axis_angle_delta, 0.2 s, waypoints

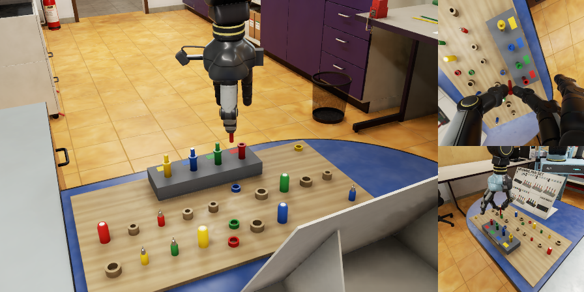R 641 -333 174, 3 -6 -100, 41 -91 7, 4, tips 0 -16 175, 30 95 176, 0 12 177, -30 95 176. Camera 254 378 566, 44 -75 -49, -87 -49 -3

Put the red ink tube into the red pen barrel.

position: 0.3 -2.2 -0.1; rotation: 0.00 0.01 1.00 9.5; gripper: 0.0; thumb: 0.0 0.7 -0.2; index: 0.0 0.0 0.0; middle: 0.0 -0.9 -0.4; ring: 0.0 0.0 0.0
